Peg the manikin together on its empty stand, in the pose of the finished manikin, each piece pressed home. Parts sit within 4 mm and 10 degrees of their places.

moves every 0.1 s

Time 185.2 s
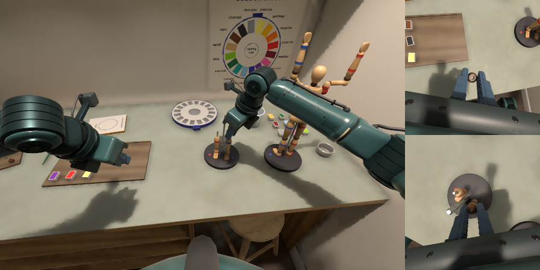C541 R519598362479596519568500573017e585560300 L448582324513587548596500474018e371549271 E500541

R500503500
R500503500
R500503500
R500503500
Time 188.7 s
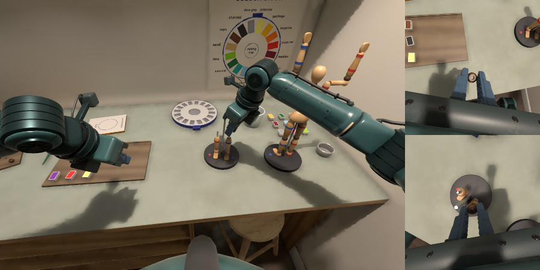C541 R519593362479596519568500573017e585557301 L448582324513587548596500474018e371549271 E500541

hold
hold
hold
R500500501
R501501502
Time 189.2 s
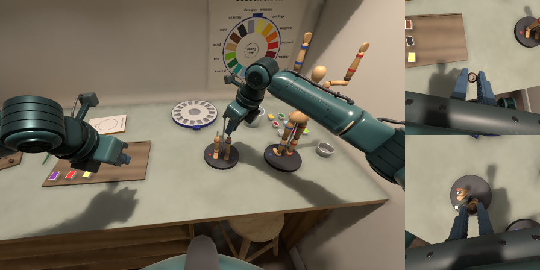C541 R519593362479596519568500573017e585557301 L448582324513587548596500474018e371549271 E500541

R501502501
R501504501
R501504500
R501504500
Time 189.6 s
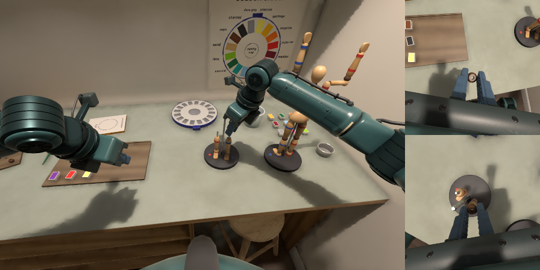C541 R519594362479596519568500573017e585557301 L448582324513587547596500474018e371549271 E500541

R500503500
R500503501
R500504501
R501504500
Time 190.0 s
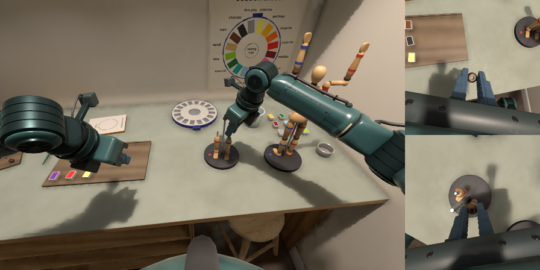C541 R519595362479596519568501573017e585558301 L448582324513587548596500474018e371549271 E500541

R501504500
R500504500
R500504500
R500504500
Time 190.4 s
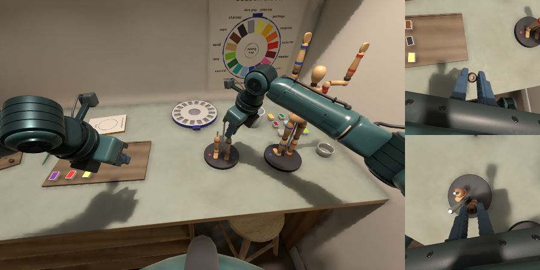C541 R519597362479596519568500573017e585559300 L448582324513587548596500474018e371549271 E500541

R500503500
R500503500
R500503500
R500503499
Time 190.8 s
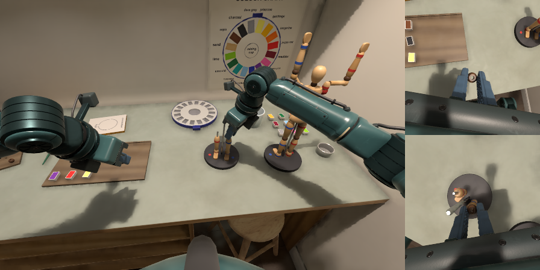C541 R519598362479596519568500573017e585559300 L448582324513587548596500474018e371549271 E500541

R500503500
R500503500
R500503500
R500503500
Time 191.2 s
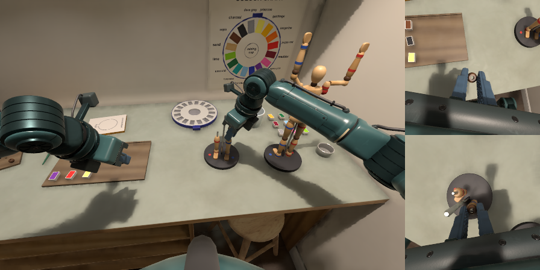C541 R519599362479596519568500573017e585560300 L448582324513587548596500474018e371549271 E500541

R500503501
R500504501
R500505501
R501506501
R501507500
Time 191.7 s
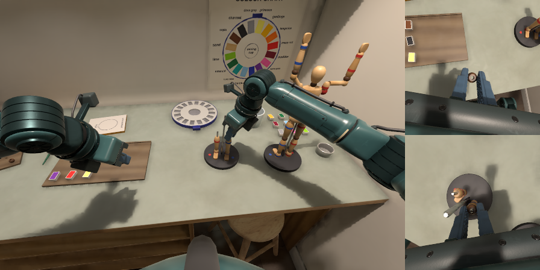C541 R519600363479596519568500573017e585560300 L448582324513587548596500474018e371549271 E500541

R500508500
R500510500
hold
R501510500
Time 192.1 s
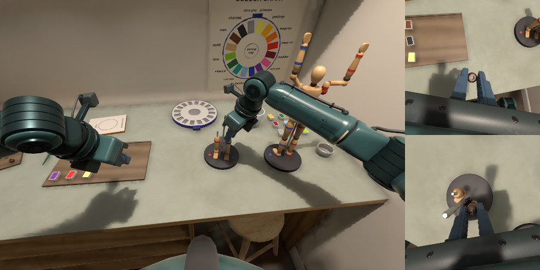C541 R519601363479596520568500573017e585561300 L448582324513587548596500474018e371549271 E500541

hold
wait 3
R501505500
R500502500
R500500500
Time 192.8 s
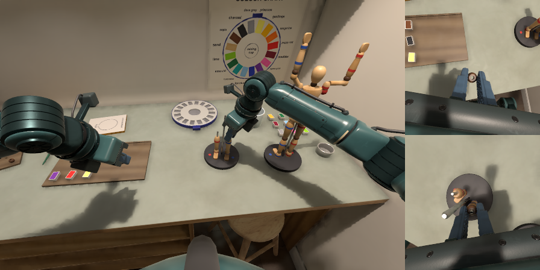C541 R519600363479596519568500573017e585561300 L448582324513587548596500474018e371549271 E500541

R501497499
R500496499
R500496500
hold
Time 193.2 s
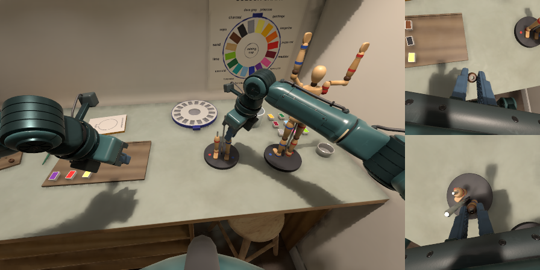C541 R519599362479596519568500573017e585560300 L448582324513587548596500474018e371549271 E500541

R500499500
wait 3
R500502501
R501503501
R500504500
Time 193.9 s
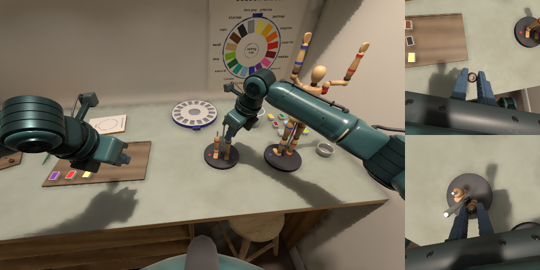C541 R519600362479596519568500573017e584560300 L448582324513587548596500474018e371549271 E500541

R500503500
R500502500
R500501500500500500515
R500500500500500500507
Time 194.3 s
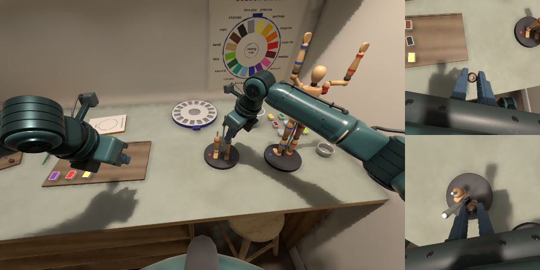C541 R519600362479596519568500573017e585560300 L448582324513587548596500474018e371549271 E500541

hold
R500500500
hold
hold
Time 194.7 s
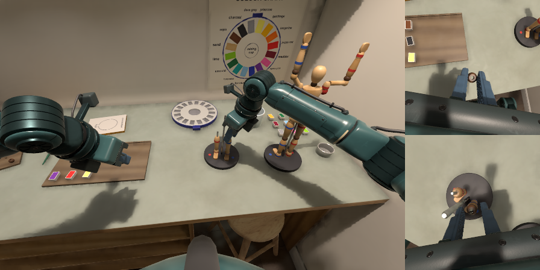C541 R519600362479596519568500573025e585560300 L448582324513587547596500474018e371549271 E500541

hold
hold
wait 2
R505493496
R510487491
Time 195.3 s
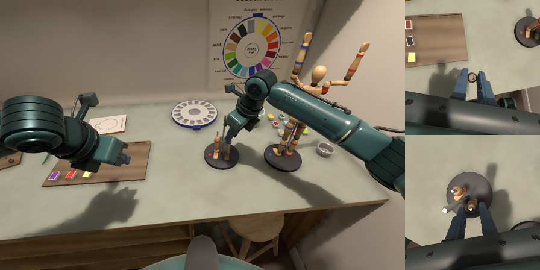C541 R520599361479596519568500573024e585560299 L448582324513587547596500474018e371549270 E500541

R513484487501501500500
R512486484501503501500
R513489483501506501500
R514491483502509502500
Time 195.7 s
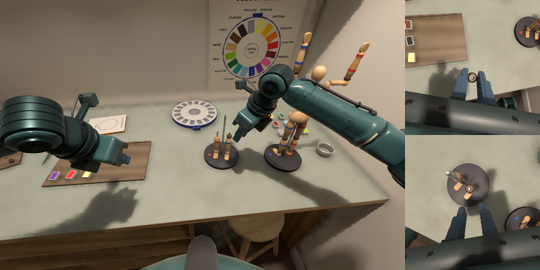C541 R526593354479595522573500569024e593559296 L448582324513587547596500474018e371549271 E500541

R514491481503511502500
R513491479503512502500e522496485
R513491477504512502500
R514490477504512502500
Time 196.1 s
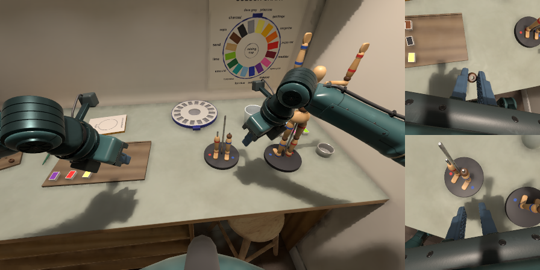C541 R531590347481593530582499557024e602558289 L448582324513587547596500474018e371549271 E500541

R514491477503513502500
R514491478503513502500
R515492478503512502500
R515492480504511502500
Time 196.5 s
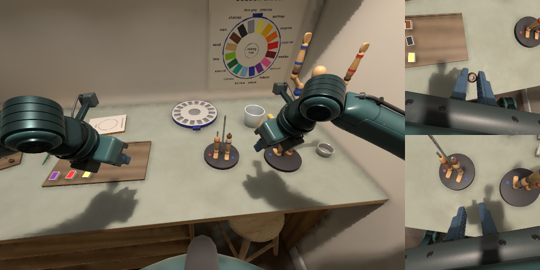C541 R537586337484591538591499541024e610557282 L448583324513587547596500474018e371549271 E500541

R514492482504511502500
R512492482503511502500
R511492483502510501500
R510494485502508501500
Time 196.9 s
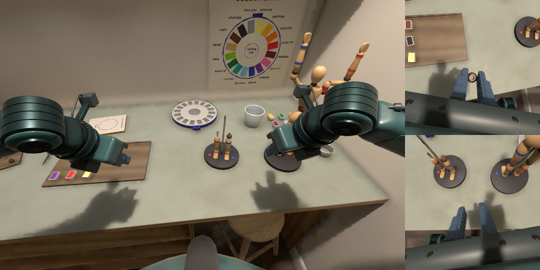C541 R543582329489588546597499524024e615556276 L448583324513587547596500474018e371549271 E500541

R509495486502507501500
R508495488502507501500
R505497492
hold
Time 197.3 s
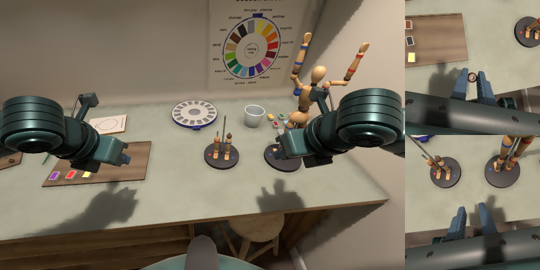C541 R546580324492587549599500517024e617555272 L448583324513587548596500474018e371549271 E500541

hold
hold
L504500503500503500500
L509501507500506500500
L511501509500507500500
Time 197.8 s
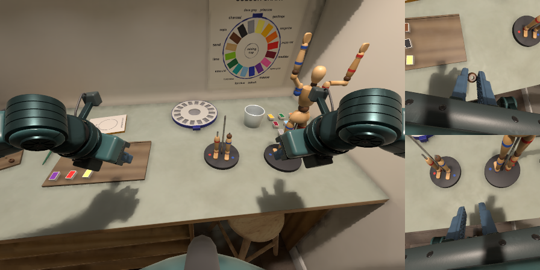C541 R546580324492587548599500517024e617555272 L449583325514587547596500471018e372549272 E500541

L512501508500507500500
L512501508500507500500
L513501508500508500500
L513500509500508500500
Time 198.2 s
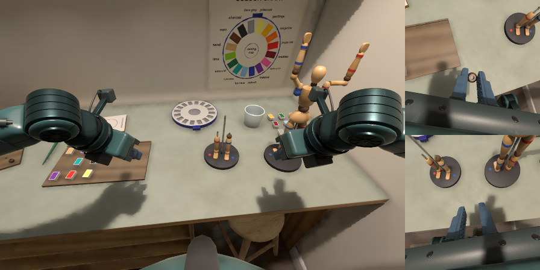C541 R545580324492587548599500517024e617554272 L455583328520587545592500460018e375550276 E500541

L512500510501508499500
L513501511501509499500
L514501511500510500500
L516502511500510500500
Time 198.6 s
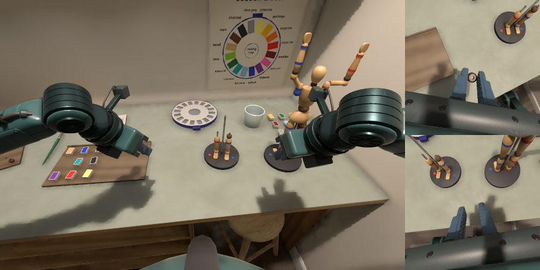C541 R545580324492587548599500517024e617554272 L461583333526587542585500448018e378552280 E500541

L517502511500510500500
L517502511500511500500
L517502512500511500500
L517502513501511500500
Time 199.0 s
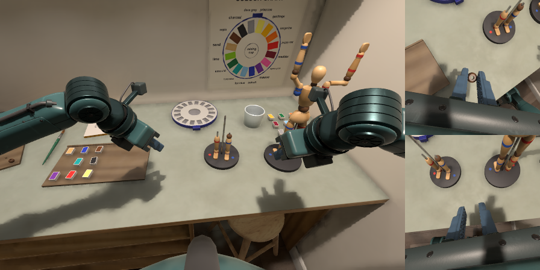C541 R545580324492587548599500517024e617554272 L468584337532587537576499435018e383553285 E500541

L518501513501512500500
L519501513500512500500
L520501513500512500500
L519501513500513499500
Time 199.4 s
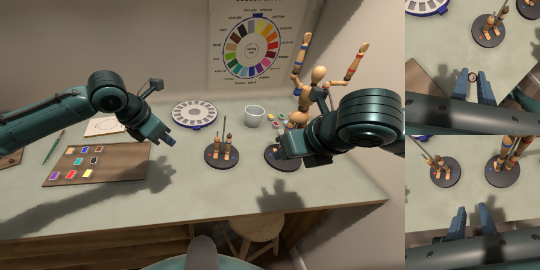C541 R545580324492587548599500517024e617554272 L476585343538587531564500423018e389554291 E500541

L518501513500513499500
L518501513501512500500
L518501513501512500500
L518501513500512500500
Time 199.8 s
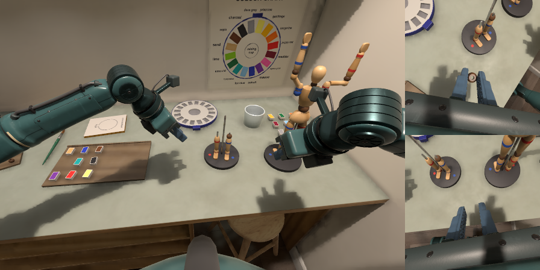C541 R545580324492587548599500517024e617554272 L484585348544587524548500412018e396555296 E500541

L517501513500512500500
L518501513500512500500
L517502513500511500500
L517502513501510500500
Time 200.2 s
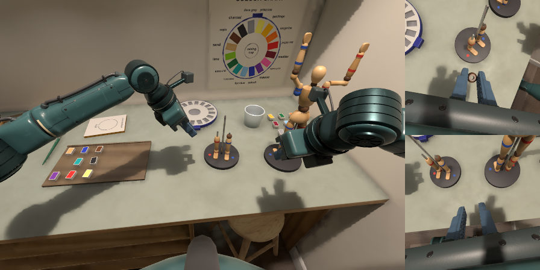C541 R545580324492587548599500517024e617554272 L491586353547587516532499405018e405555302 E500541

L517502512501510500500
L516501511500510500500
L514500510500510500500
L512500510500509500500
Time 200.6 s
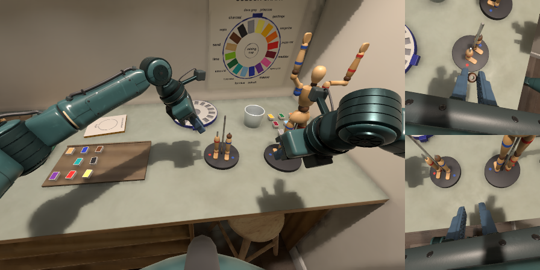C541 R545580324492587548599500517024e617554272 L497587358549587509518500402018e414554305 E500541

L511502510501508500500
L513503510501508500500
L515504508500507500500
L517506506500505500500e520496505
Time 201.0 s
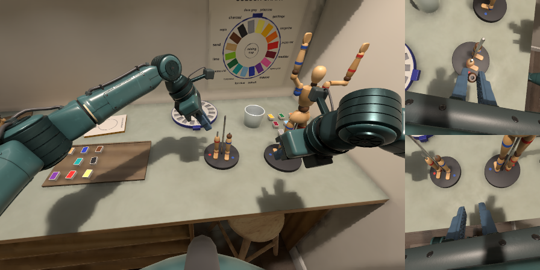C541 R545580324492587548599500517024e617554272 L503588361550587503506500400018e423553308 E500541

L518508505500503500500
L518509503
L516510501
L510507501
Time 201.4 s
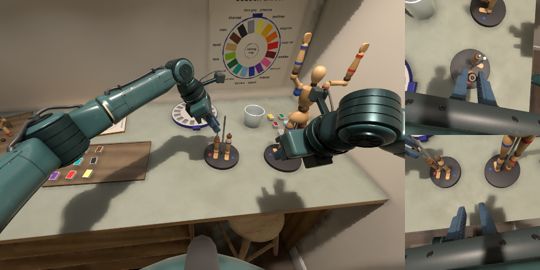C541 R545581324492587548599500517024e617555272 L510592363550587501503500400018e430554309 E500541

hold
hold
hold
L500500499
L500501499
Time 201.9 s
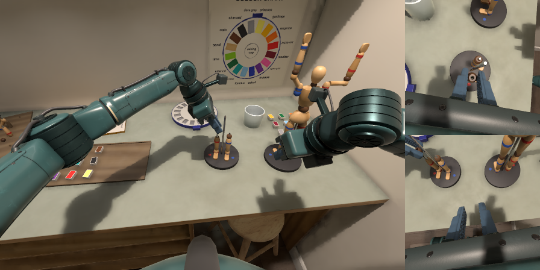C541 R545581324492587548599500517024e617555272 L511592363550587501503500400018e431554309 E500541

hold
L500502499
hold
L500502499
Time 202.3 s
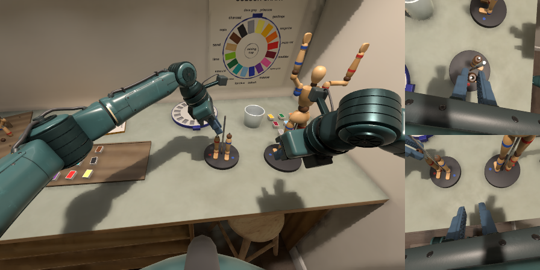C541 R545581324492587548599500517024e617555272 L511593362550587502503500400018e431554309 E500541

L499502500
L499503500
L499504500
L500504500
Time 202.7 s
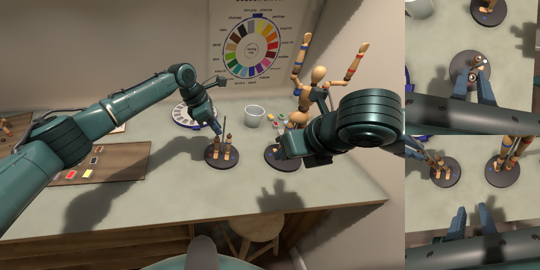C541 R545581324492587548599500517024e617555272 L511594363550587502503500400018e431555309 E500541

L500504500
L500504500
L500503500
L500503500
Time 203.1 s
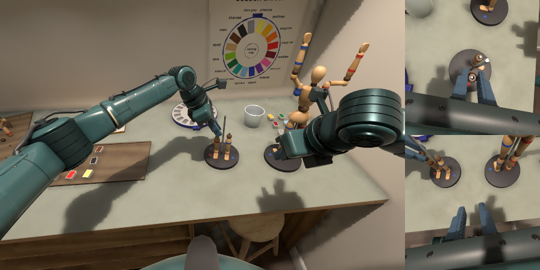C541 R545581324492587548599500517024e617555272 L511595363550587502503500400018e431556309 E500541

hold
hold
L500500500
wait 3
L500501500
L500502500
